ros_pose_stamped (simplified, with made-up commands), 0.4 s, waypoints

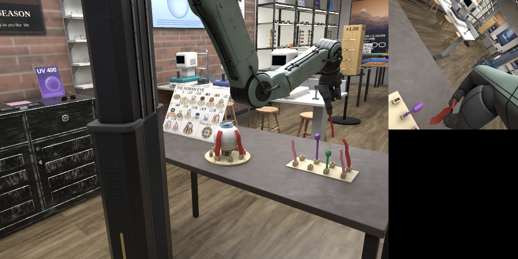R 506 458 1044, 20 -3 -98, 20 98 1, 7, tips 19 37 148, 21 73 150, 9 54 76, -14 52 68. Base. Camera 225 -720 1314, -21 93 -29, 98 21 -4
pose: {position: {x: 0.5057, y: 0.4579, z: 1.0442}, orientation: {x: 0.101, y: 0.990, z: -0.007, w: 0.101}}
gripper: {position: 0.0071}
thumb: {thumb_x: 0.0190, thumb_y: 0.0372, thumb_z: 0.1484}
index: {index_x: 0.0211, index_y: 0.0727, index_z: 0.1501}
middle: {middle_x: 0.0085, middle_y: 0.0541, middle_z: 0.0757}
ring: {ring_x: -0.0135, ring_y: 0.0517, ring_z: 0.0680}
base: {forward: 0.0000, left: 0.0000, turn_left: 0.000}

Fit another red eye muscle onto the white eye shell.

pose: {position: {x: 0.4483, y: 0.4992, z: 1.1282}, orientation: {x: -0.118, y: 0.983, z: 0.014, w: 0.141}}
gripper: {position: 0.0000}
thumb: {thumb_x: 0.0205, thumb_y: 0.0512, thumb_z: 0.1445}
index: {index_x: 0.0231, index_y: 0.0590, index_z: 0.1459}
middle: {middle_x: 0.0085, middle_y: 0.0541, middle_z: 0.0756}
ring: {ring_x: -0.0135, ring_y: 0.0511, ring_z: 0.0682}
base: {forward: 0.0001, left: 0.0000, turn_left: 0.000}
